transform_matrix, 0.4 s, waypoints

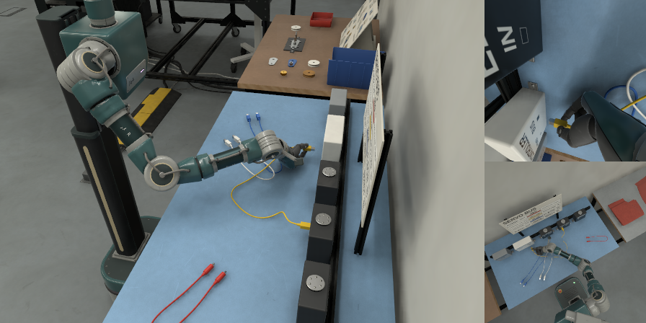R 647 92 47, 49 87 -6, -8 -2 -100, 1, tips 16 36 124, 16 59 126, 7 45 62, -11 44 55, -22 42 51. Base. Camera 712 -976 845, -20 75 -63, 97 24 -3
matrix: 0.866 -0.084 0.492 0.647 -0.496 -0.021 0.868 0.092 -0.063 -0.996 -0.060 0.047; gripper: 0.001; thumb: 0.016 0.036 0.124; index: 0.016 0.059 0.126; middle: 0.007 0.045 0.062; ring: -0.011 0.044 0.055; little: -0.022 0.042 0.051
base: 0.000 0.000 0.000

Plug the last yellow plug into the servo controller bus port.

matrix: 0.864 -0.039 0.503 0.653 -0.504 -0.046 0.863 0.093 -0.011 -0.998 -0.059 0.046; gripper: 0.000; thumb: 0.016 0.048 0.120; index: 0.018 0.046 0.121
